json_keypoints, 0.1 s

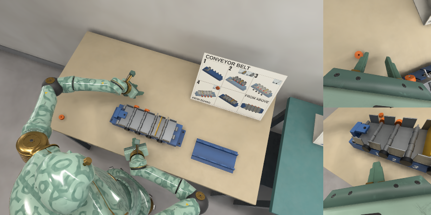R 356 47 59, 45 62 -65, 81 -58 0, 0. L 588 224 79, 53 -11 -84, -18 -98 2, 48. Base. Camera 232 -245 1219, 29 24 -93, 64 -77 0
{"right": {"points": [302.4, -27.0, 136.8, 347.7, 53.2, 59.3, 364.0, 41.6, 59.4]}, "left": {"points": [524.7, 237.1, 179.8, 582.1, 189.9, 79.6, 594.4, 257.1, 78.3]}, "base": [0.0, 0.0, 0.000]}

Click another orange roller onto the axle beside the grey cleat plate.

{"right": {"points": [302.4, -26.9, 136.7, 347.7, 53.3, 59.2, 364.0, 41.7, 59.3]}, "left": {"points": [522.6, 270.1, 158.3, 586.9, 213.6, 67.6, 606.6, 279.0, 66.5]}}
